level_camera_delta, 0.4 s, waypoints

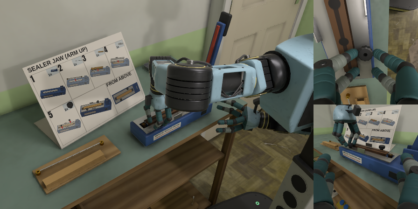R 260 665 803, -98 2 18, 18 -1 98, 112, tips 19 -66 131, 19 66 131, -19 66 131, -19 -66 131. L 28 671 764, 0 100 0, 52 0 -85, 23, tips 18 19 132, 19 -20 132, -19 -19 131, -19 18 131. Base. Camera 757, 2 62 79, 100 -4 0

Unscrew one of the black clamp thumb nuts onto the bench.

R500500500t500500500i500500500m500500500r500500500 L502500498500478500482t500488495i500520492m500517493r500484493 B500500500
